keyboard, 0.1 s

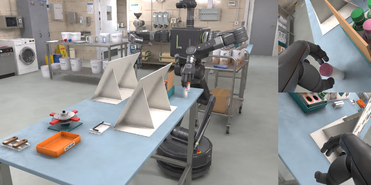R 1 388 1931, 0 100 0, -3 0 -100, 45, tips 15 17 124, 24 78 125, 6 77 125, -10 40 66, -22 39 60. L 300 431 1547, 0 100 0, 38 0 93, 39, tips 15 -20 124, 23 -74 125, 6 -73 126, -10 -40 66, -21 -39 60. Base. Camera 1380, 0 30 95, 100 1 0

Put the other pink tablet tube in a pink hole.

L> x13 thumb 0 5 0 index 0 -8 0 middle 0 -7 0 ring 0 0 -1
